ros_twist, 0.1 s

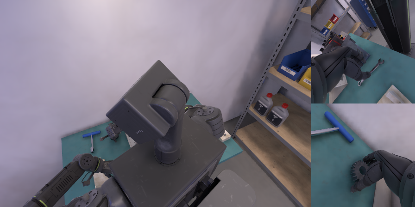R 602 -12 16, 0 -1 -100, 96 -27 0, 81, tips 12 -8 104, 18 86 105, 3 87 105, -10 87 103, -23 85 87. L 304 121 127, -1 -2 -100, 51 86 -3, 27, tips 13 -19 105, 18 -59 105, 3 -59 106, -10 -59 102, -24 -61 92. Base. Camera -97 145 976, 56 -42 -72, -64 -77 -4

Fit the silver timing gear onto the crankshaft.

right_twist: {linear: {x: 0.000, y: 0.000, z: 0.000}, angular: {x: 0.00, y: 0.00, z: 0.00}}
right_gripper: {position: 0.079}
right_thumb: {thumb_x: 0.000, thumb_y: 0.034, thumb_z: 0.005}
right_index: {index_x: 0.000, index_y: -0.024, index_z: 0.000}
right_middle: {middle_x: 0.000, middle_y: -0.024, middle_z: 0.000}
right_ring: {ring_x: 0.000, ring_y: -0.020, ring_z: 0.000}
right_little: {little_x: 0.002, little_y: -0.025, little_z: 0.015}
left_twist: {linear: {x: 0.000, y: 0.000, z: 0.000}, angular: {x: 0.00, y: 0.00, z: 0.00}}
left_gripper: {position: 0.027}
left_thumb: {thumb_x: 0.000, thumb_y: 0.000, thumb_z: 0.000}
left_index: {index_x: 0.000, index_y: 0.000, index_z: 0.000}
left_middle: {middle_x: 0.000, middle_y: 0.000, middle_z: 0.000}
left_ring: {ring_x: 0.000, ring_y: 0.000, ring_z: 0.000}
left_little: {little_x: 0.000, little_y: 0.000, little_z: 0.000}
cmd_vel: {linear: {x: 0.000, y: 0.000}, angular: {z: 0.00}}
